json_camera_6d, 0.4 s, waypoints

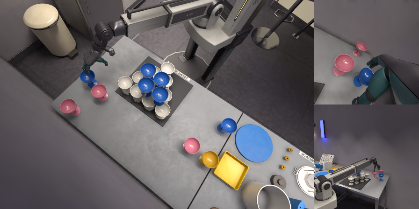R -341 -202 908, -4 35 94, -83 50 -23, 93, tips 15 -10 122, 23 104 119, 6 105 123, -8 32 78, -18 32 70. Base. Camera 981, 5 -34 -94
{"arm": {"position": [-0.341, -0.202, 0.908], "rotation": [0.551, 0.789, -0.272, -0.833, 0.504, -0.228], "gripper": 0.093, "thumb": [0.015, -0.010, 0.122], "index": [0.023, 0.104, 0.119], "middle": [0.006, 0.105, 0.123], "ring": [-0.008, 0.032, 0.078], "little": [-0.018, 0.032, 0.070]}, "base": [0.000, 0.000, 0.000]}

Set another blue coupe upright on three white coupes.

{"arm": {"position": [-0.427, -0.185, 0.958], "rotation": [0.547, 0.795, -0.264, -0.835, 0.499, -0.231], "gripper": 0.093, "thumb": [0.015, -0.010, 0.122], "index": [0.023, 0.104, 0.119], "middle": [0.006, 0.105, 0.123], "ring": [-0.008, 0.031, 0.077], "little": [-0.018, 0.032, 0.070]}, "base": [0.000, 0.000, 0.000]}
